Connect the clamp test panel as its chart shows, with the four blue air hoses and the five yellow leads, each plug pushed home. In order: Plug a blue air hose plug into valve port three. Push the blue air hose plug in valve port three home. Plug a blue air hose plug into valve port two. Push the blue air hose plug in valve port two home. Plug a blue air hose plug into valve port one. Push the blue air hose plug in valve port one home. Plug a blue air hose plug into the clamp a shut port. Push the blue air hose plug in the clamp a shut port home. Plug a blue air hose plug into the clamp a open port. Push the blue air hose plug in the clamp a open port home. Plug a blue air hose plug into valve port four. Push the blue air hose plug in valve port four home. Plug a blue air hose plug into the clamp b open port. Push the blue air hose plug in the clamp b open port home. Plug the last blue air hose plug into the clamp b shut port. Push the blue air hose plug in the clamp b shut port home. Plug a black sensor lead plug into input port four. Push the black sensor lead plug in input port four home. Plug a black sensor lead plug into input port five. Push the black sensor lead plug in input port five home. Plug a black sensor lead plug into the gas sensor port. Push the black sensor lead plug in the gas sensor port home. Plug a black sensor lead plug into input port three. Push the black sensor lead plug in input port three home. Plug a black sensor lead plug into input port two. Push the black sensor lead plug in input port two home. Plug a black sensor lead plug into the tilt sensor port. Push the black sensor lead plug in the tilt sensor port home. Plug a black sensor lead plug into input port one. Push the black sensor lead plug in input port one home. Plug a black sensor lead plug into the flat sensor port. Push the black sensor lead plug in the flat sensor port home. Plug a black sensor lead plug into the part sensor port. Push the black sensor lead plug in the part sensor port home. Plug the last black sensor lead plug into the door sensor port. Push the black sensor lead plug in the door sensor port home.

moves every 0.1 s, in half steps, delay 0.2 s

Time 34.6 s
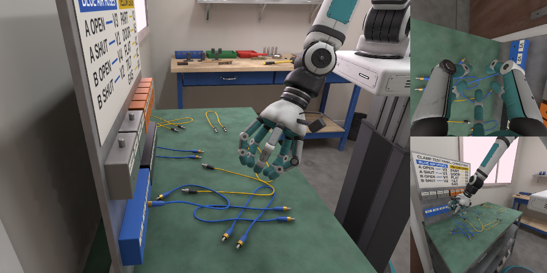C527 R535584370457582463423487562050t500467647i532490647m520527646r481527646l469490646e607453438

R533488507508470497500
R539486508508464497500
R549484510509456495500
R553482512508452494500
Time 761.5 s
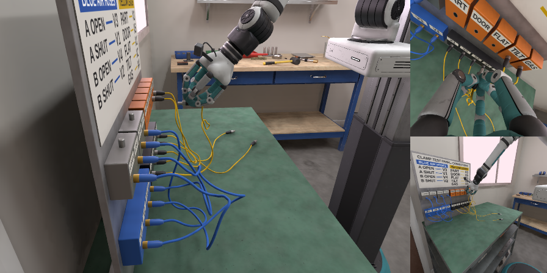C527 R491564423433574494514521597004t500492643i509497643m504506642r496513644l489491644e596445464

R461502495
R479502499t500514490i477507482m488482483r512476481l523514481
R494500502t500510493i482506487m490486488r509480486l518512486
hold
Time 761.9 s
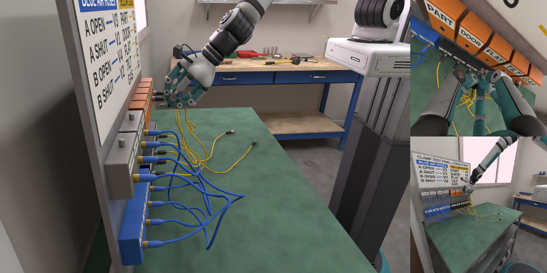C527 R480566422433574494514521597003t500492642i508497643m504506642r496513644l489491644e590451463

hold
hold
R502498503
hold
hold
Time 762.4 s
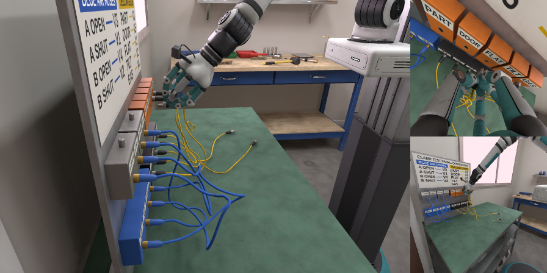C527 R480566422433574493514521597003t500492642i509497643m504506642r496513644l489491644e589452463

R494498502
R484498500500502500500
R482498499
R487498500
R490496500500502500500
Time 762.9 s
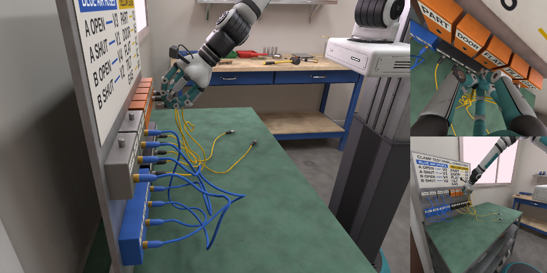C527 R478566422433574494514521597003t500492642i509497643m504506642r496513644l489491644e588453463

R491496502
R494498502
R498500504
hold
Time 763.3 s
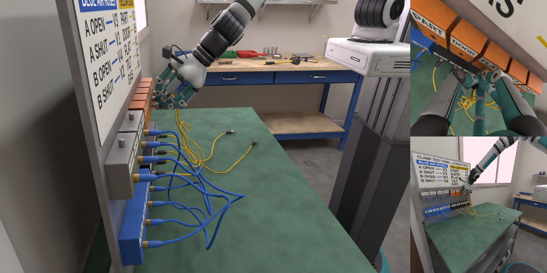C527 R475566421433574495515521597003t500492642i509497643m504506642r496513644l489491644e587455463

R500498503
hold
R500498503
R500498503
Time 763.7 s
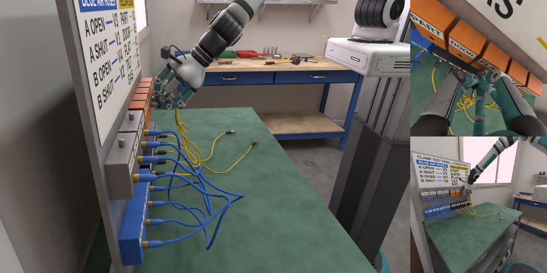C527 R474566421433574495515521597003t500492642i509497643m504506642r496513644l489491644e586456463

Rt500512492i480506485m489484486r510479484l520513484
Rt500514490i477507482m488482483r512476481l523514481
Rt500516488i474508478m486480480r514474477l526515478
Rt500517487i473509477m485479478r515473476l527516476
R500498503
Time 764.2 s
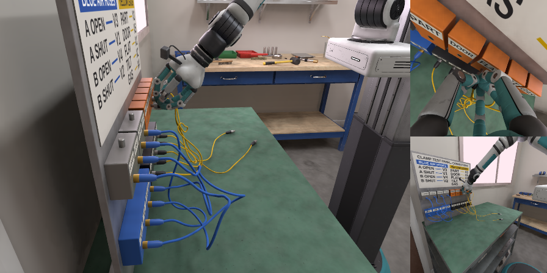C527 R474566421433574495515521597003t500492642i509497643m504506642r496513644l489491644e586456463

hold
R497496502
hold
R497494502500500503500
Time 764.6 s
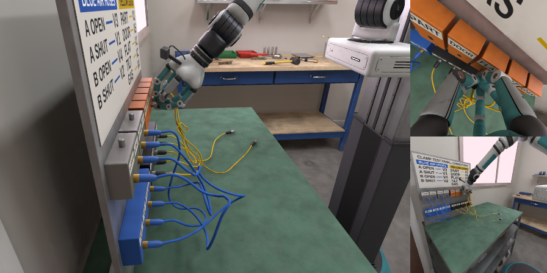C527 R474566421433574495515521597002t500493642i508497643m504506642r496513644l489491644e586456463

R497494502499500506500
R497494502499500511500
R500496503498500517500
R500496503498500520500
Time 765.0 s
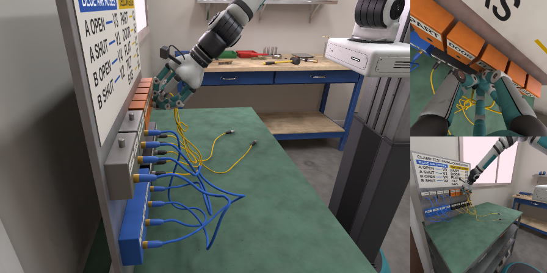C527 R473566421431573495515521597002t500493642i508498643m504506642r496513644l489491644e586456463

R500496503498502520500
R500494503497502522500
R500496503497500525500
R500496503495500527500
